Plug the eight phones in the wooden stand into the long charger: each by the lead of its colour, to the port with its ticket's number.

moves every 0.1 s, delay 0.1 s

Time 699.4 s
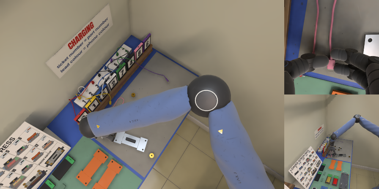C569 R448761293499600500592501460005t500483658i515507660m485515660e547621294

R501480499
R501481499m500496499
R501489500
R501496500t500505498
Ri500496498
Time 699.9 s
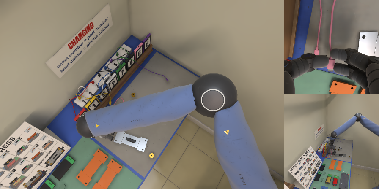C569 R448755293499600500592501460005t500483658i515506660m485515660e548617293

hold
R502496499t500505498i500495498m500495498
R502491499i500495497
R502484499500499500500t500506497
R502474499500498500500i500495497
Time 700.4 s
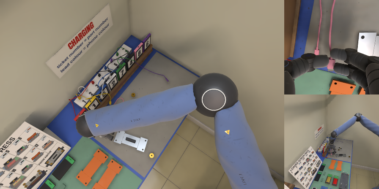C569 R448752293499600500592501461004t500484659i515506661m485515661e550616293

R502465499500498500500
R503454499500497500500
R504449500500496499500
R504446500501496499500
R503444499501496500500
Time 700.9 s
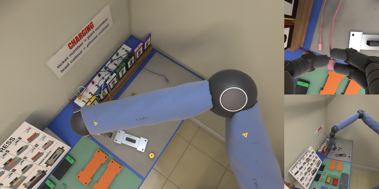C569 R449728293499600500594501466004t500484659i515506661m485515661e556603288

R504441499501495501500
R505438499501493501500
R505433498502492501500
R504430498503491502500
R504429499503491503500
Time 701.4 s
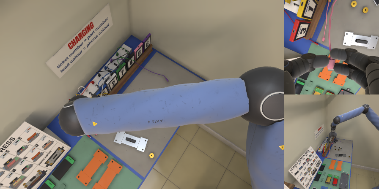C569 R451695293495600503598505479004t500484659i515506661m485515661e565585279

R505428499503491503500
R505429499503491502500
R505430499503491502500
R505431498503491502500
R506433499504491502500
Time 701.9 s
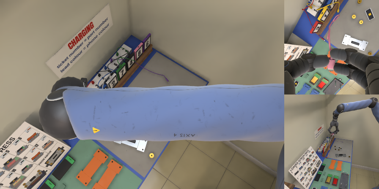C569 R453657293489599507599511497004t500484659i515506661m485515661e574566264

R509442501504491502500e508480478
R512452504503492502500e510486484
R517468507502493501500
R520479510502494501500
R524490512502494500500
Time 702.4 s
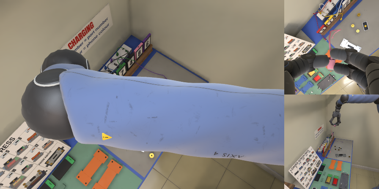C569 R460635296484598510598514512004t500484659i515506661m485515661e583558256

R529496516502494500500
R534499519502493500500
R538500523502492500500
R542499528503492500500
R546499532503491499500e533513519
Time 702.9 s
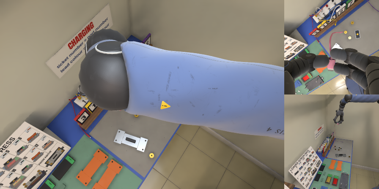C569 R478635308482598512596514525004t500484659i515506661m485515661e600558259

R550499537503490499500e535517522
R552501542503489499500
R556501545504488499500
R559500547504488499500
R560500549504488499500
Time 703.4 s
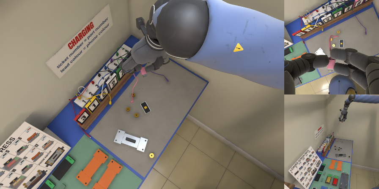C569 R506636331480597513588512546004t500484659i515506661m485515661e621564264

R559500552504488499500
R553501551504489499500
R547501549504490499500
R542501545504491499500e505507507
R539501542504492499500
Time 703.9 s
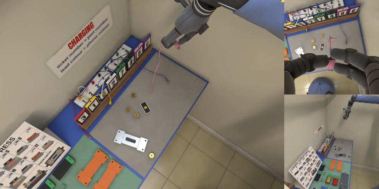C569 R534638358478597514577509564004t500484659i515506661m485515661e632566264

R534502537504493499500
R530501533503494499500
R526500528503495499500
R522500524503496499500
R518500518502497499500
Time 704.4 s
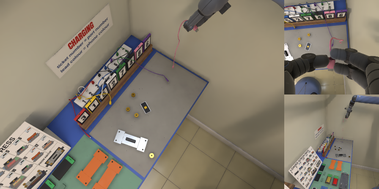C569 R550639376477596515569505572004t500484659i515506661m485515661e633567266

R514499514502498500500
R509499510502498500500
R506499506
R503499502
hold
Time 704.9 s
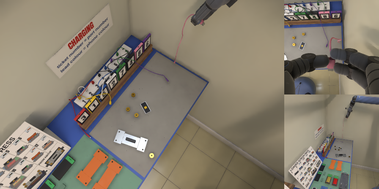C569 R554639382477596516567504574004t500484659i515506661m485515661e632568267

R500498498
hold
hold
hold
R499499497
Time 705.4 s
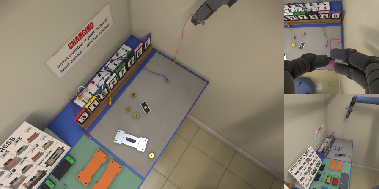C569 R554639382477596517567503574004t500484659i515506661m485515661e632568267

hold
hold
hold
hold
hold
